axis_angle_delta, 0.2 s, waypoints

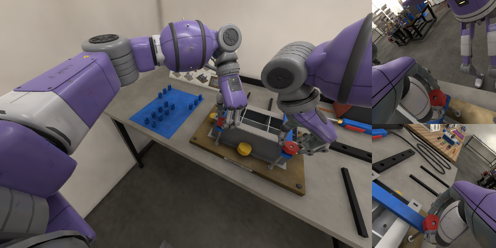R 494 -101 149, 1 -1 -100, 6 -100 1, 28, tips 15 25 124, 24 67 125, 6 69 125, -10 43 55. L 491 92 148, -1 0 -100, 67 75 -1, 28, tips 15 -25 124, 24 -68 126, 6 -68 125, -10 -42 56. Base. Camera 172 42 437, 60 36 -71, 52 -85 0

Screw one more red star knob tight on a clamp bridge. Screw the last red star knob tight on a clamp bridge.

right position: -0.3 0.1 -0.2; rotation: 0.01 0.05 1.00 13.0; gripper: 3.0; thumb: 0.0 -0.1 0.0; index: 0.0 0.1 0.0; middle: 0.0 0.1 0.0; ring: 0.0 -0.1 0.1
left position: 0.0 0.1 0.0; rotation: 0.01 -0.03 1.00 12.7; gripper: 3.0; thumb: 0.0 0.1 0.0; index: 0.0 -0.1 0.0; middle: 0.0 -0.1 0.0; ring: 0.0 0.0 0.0
base: 0.0 0.0 0.0
